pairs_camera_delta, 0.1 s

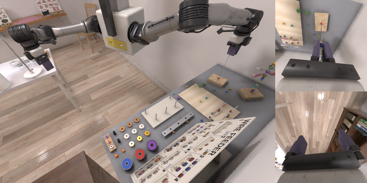R -519 -151 715, 10 68 72, 79 39 -48, 94. L 530 -221 711, 10 68 72, 83 -46 32, 12. Base. Camera 1450, -10 -68 -72

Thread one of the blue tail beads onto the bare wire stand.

L: position x=+0 y=+2 z=+3 rotation rx=-2.1 ry=+1.2 rz=-0.9 grip=-3 | base forward=+0 left=+0 turn_left=+0.0
